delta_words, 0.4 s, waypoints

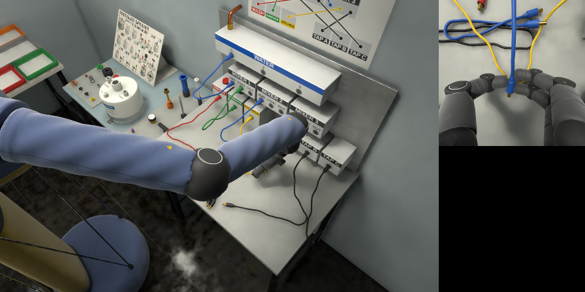R 101 1119 724, -32 92 24, 58 -1 81, 8, tips 0 -17 158, 15 12 160, -15 14 160. Base. Camera 1961, -5 80 60, 100 6 0

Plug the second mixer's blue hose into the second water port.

R right 2 up 114 away 11 tipnear 5 ccw 25 tipright 10 close 8t500508496i500493497m500492496 B500500500
